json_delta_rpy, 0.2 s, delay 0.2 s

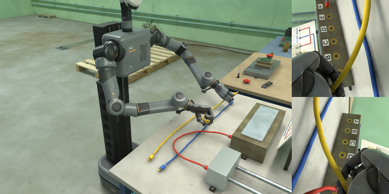R 633 -28 68, 75 -38 -54, 51 86 10, 0, tips 17 39 107, 24 51 108, 6 44 69, -13 41 61. L 639 316 62, 71 45 -55, -59 80 -10, 0, tips 14 -51 103, 23 -38 102, 6 -48 68, -14 -42 56. Base. Camera 974 -1032 795, -54 70 -48, 80 60 -2

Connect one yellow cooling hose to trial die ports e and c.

{"right": {"position": {"x": -20.5, "y": 5.0, "z": -4.5}, "rotation": {"roll": 0.3, "pitch": 0.4, "yaw": -6.3}}, "left": {"position": {"x": -20.4, "y": 28.9, "z": -5.2}, "rotation": {"roll": -0.3, "pitch": 0.5, "yaw": 8.2}}}
